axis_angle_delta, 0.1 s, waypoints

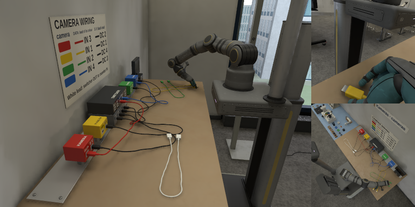R 261 -327 12, -53 -23 -82, -41 91 1, 16, tips 13 20 104, 13 60 105, 6 36 62. Base. Camera 331 1072 495, 13 -90 -41, -99 -14 1

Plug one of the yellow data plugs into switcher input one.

position: -0.1 0.0 -0.1; rotation: -0.45 -0.65 0.61 0.9; gripper: 1.1; thumb: -0.1 0.5 0.0; index: 0.0 -0.5 0.0; middle: 0.0 0.0 0.0
base: 0.0 -0.1 0.0
